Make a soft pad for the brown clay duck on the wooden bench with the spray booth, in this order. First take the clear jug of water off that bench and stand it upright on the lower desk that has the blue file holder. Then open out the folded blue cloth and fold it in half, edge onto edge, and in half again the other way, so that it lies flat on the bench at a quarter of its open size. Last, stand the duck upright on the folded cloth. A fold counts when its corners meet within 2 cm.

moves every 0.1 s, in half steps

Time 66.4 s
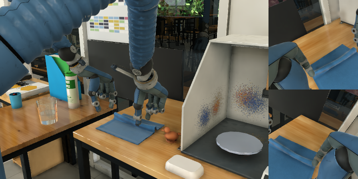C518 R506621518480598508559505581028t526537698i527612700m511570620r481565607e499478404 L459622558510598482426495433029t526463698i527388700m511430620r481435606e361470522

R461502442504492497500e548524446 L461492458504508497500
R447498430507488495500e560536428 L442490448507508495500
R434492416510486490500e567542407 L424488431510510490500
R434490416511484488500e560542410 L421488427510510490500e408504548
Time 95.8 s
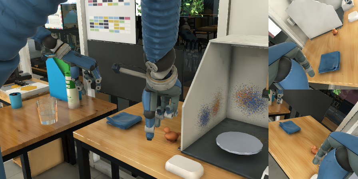C518 R513602456490599503533500594042t526528698i527621700m511570620r481565606e500457347 L438608580515598509402514510027t526462698i528388700m511429620r482435607e314484546

L514512499493478501500
L523518499491468500500
L530522498490460501500
L532524499488454500500
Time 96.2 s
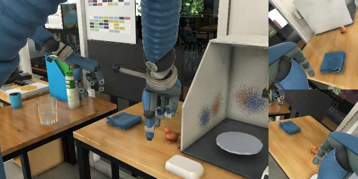C518 R513602456490599503533500594042t526528698i527621700m511570620r481565606e500457347 L442611580514599506401514493027t526462698i528388700m511429620r482435607e319483545

L532526499488452500500
L532526499488450500500
L532528499489450499500
L532528499488450500500
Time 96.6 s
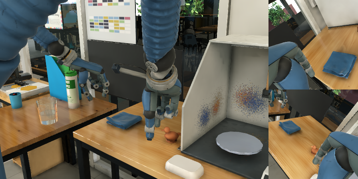C518 R513602456490599503533500594042t526528698i527621700m511570620r481565606e500457347 L447616580512599502407512466027t526462698i528388700m511429620r482435607e330480542

L532528499488452500500
L534528500490452501500
L533526502490452501500
L534526500490452501500
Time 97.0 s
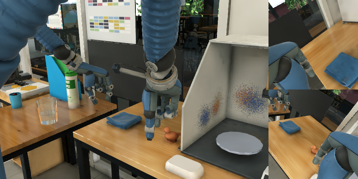C518 R513602456490599503533500594042t526528698i527621700m511570620r481565606e500457347 L453621580512599498419508442027t526462698i528388700m511429620r482435607e343479537

L531526501490450501500
L534528500490452501500
L534534500491458500500
L534540496493466501500
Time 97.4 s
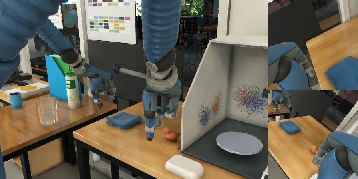C518 R513602456490599503533500594042t526528698i527621700m511570620r481565606e500457347 L458626580513599494435504424027t526462698i528388700m511429620r482435607e360478529

L533550493496476500500
L533556490e572558485
L526556489e550562500
L519550490e536560508
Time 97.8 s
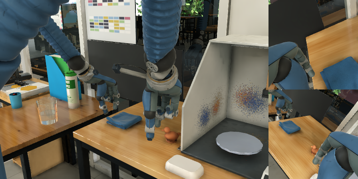C518 R513602456490599503533500594042t526528698i527621700m511570620r481565606e500457347 L463634579513599493442502419027t526462698i528388700m511429620r482435607e371484525

L511536492503498499500e525548509
L507522495
L500512496
hold
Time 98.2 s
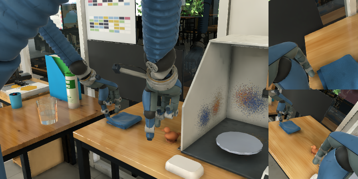C518 R513602456490599503533500594042t526528698i527621700m511570620r481565606e500457347 L465638578513599494442502418027t526462698i528388700m511429620r482435607e373488526

hold
hold
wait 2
L496498500
L495500502
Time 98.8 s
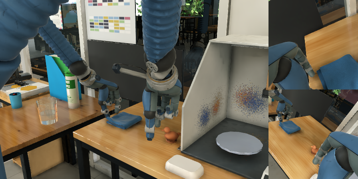C518 R513602456490599503533500594042t526528698i527621700m511570620r481565606e500457347 L465639578513599494442503418027t526462698i528388700m511429620r482435607e372489527

hold
L493498501
hold
hold
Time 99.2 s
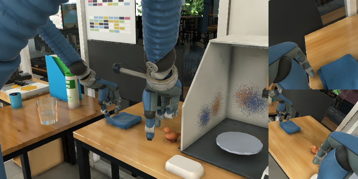C518 R513602456490599503533500594042t526528698i527621700m511570620r481565606e500457347 L465639578513599494442503418027t526462698i528388700m511429620r482435607e372489527

L496498500
hold
L498498499
L500498496
L504500493
L508500489
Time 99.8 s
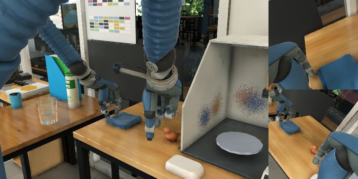C518 R513602456490599503533500594042t526528698i527621700m511570620r481565606e500457347 L465639578513599494442503418027t526462698i528388700m511429620r482435607e372489527

L509500487
L509500487
L508498489
L508498489
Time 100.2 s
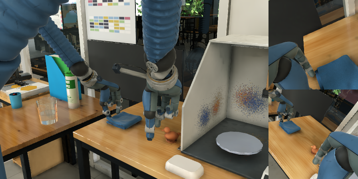C518 R513602456490599503533500594042t526528698i527621700m511570620r481565606e500457347 L467639576513599494442502418027t526462698i528388700m511429620r482435607e374489525

L507498490
L505498491
hold
L500496496
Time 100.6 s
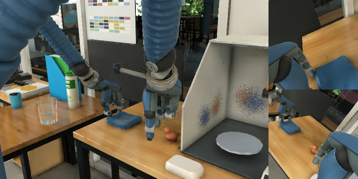C518 R513602456490599503533500594042t526528698i527621700m511570620r481565606e500457347 L469639575513599494442503418027t526462698i528388700m511429620r482435607e376489524

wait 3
L496498500
hold
L496496500
L492490502
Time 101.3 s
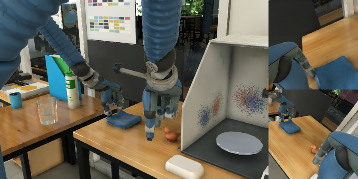C518 R513602456490599503533500594042t526528698i527621700m511570620r481565606e500457347 L469639575513599494442503418027t526462698i528388700m511429620r482435607e376489524

L491480504
L488462505
L493446501502502501500
L506434489
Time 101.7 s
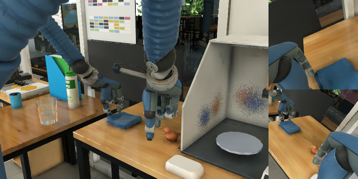C518 R513602456490599503533500594042t526528698i527621700m511570620r481565606e500457347 L468635576513599494442503418027t526462698i528388700m511429620r482435607e375485523

L520438472503502504500
L540450456503502506500
L556468439503504506500
L566482429503504506500
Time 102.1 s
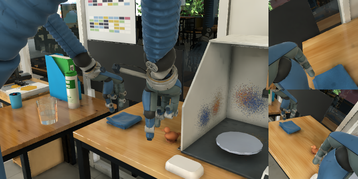C518 R513602456490599503533500594042t526528698i527621700m511570620r481565606e500457347 L473627570511599495441503419027t526462698i528388700m511429620r482435607e383479510

L570496426504504505500
R496496500 L568510425506504506500
L560520435
L543522450
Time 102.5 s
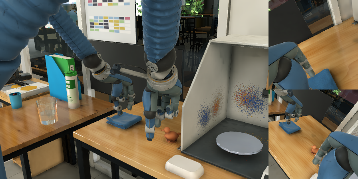C518 R513602456490599503533500594042t526528698i527621700m511570620r481565606e500457347 L484628559508600496439502421027t526462698i528388700m511429620r482435607e397481492

L524520468504500502500e548544446
L513516480e525534484
L508514486e512528507
L507516488
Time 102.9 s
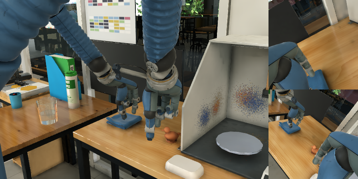C518 R513602456490599503533500594042t526528698i527621700m511570620r481565606e500457347 L489631555507600498439503421027t526462698i528388700m511429620r482435607e401485487

L501520489
L497520489500502500500
L492518493
L490512497
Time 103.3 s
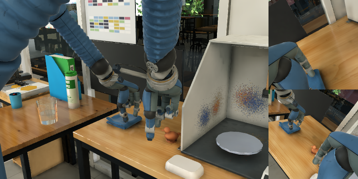C518 R513602456490599503533500594042t526528698i527621700m511570620r481565606e500457347 L490634554507600497439502421027t526462698i528388700m511429620r482435607e403487486

hold
hold
hold
hold
